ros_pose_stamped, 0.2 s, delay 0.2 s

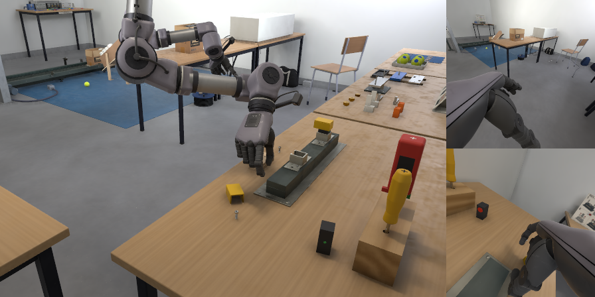R 271 -534 75, 13 -14 -98, -60 -80 3, 32, tips 15 14 111, 24 79 113, 5 43 74, -11 40 66, -27 38 59. L 360 326 103, 60 12 -79, 24 -97 4, 96, tips 15 12 123, 26 -105 124, 5 -106 125, -16 -106 122, -40 -102 103. Base. Camera 39 -1236 475, 17 89 -43, 98 -18 2
right_pose: {position: {x: 0.2712, y: -0.5338, z: 0.0751}, orientation: {x: 0.944, y: -0.314, z: 0.084, w: 0.044}}
right_gripper: {position: 0.0324}
right_thumb: {thumb_x: 0.0154, thumb_y: 0.0139, thumb_z: 0.1113}
right_index: {index_x: 0.0238, index_y: 0.0791, index_z: 0.1134}
right_middle: {middle_x: 0.0050, middle_y: 0.0435, middle_z: 0.0743}
right_ring: {ring_x: -0.0113, ring_y: 0.0404, ring_z: 0.0660}
right_little: {little_x: -0.0271, little_y: 0.0377, little_z: 0.0590}
left_pose: {position: {x: 0.3604, y: 0.3257, z: 0.1031}, orientation: {x: -0.938, y: -0.122, z: -0.325, w: 0.022}}
left_gripper: {position: 0.0960}
left_thumb: {thumb_x: 0.0150, thumb_y: 0.0120, thumb_z: 0.1231}
left_index: {index_x: 0.0259, index_y: -0.1054, index_z: 0.1244}
left_middle: {middle_x: 0.0050, middle_y: -0.1062, middle_z: 0.1253}
left_ring: {ring_x: -0.0161, ring_y: -0.1064, ring_z: 0.1217}
left_little: {little_x: -0.0397, little_y: -0.1020, little_z: 0.1032}
base: {forward: 0.0000, left: 0.0000, turn_left: 0.000}

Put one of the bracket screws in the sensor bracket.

right_pose: {position: {x: 0.2110, y: -0.5850, z: 0.0542}, orientation: {x: 0.960, y: -0.277, z: -0.034, w: 0.013}}
right_gripper: {position: 0.0157}
right_thumb: {thumb_x: 0.0154, thumb_y: 0.0240, thumb_z: 0.1088}
right_index: {index_x: 0.0223, index_y: 0.0685, index_z: 0.1100}
right_middle: {middle_x: 0.0050, middle_y: 0.0432, middle_z: 0.0746}
right_ring: {ring_x: -0.0114, ring_y: 0.0404, ring_z: 0.0661}
right_little: {little_x: -0.0271, little_y: 0.0377, little_z: 0.0591}
left_pose: {position: {x: 0.3609, y: 0.3261, z: 0.1036}, orientation: {x: -0.937, y: -0.123, z: -0.325, w: 0.024}}
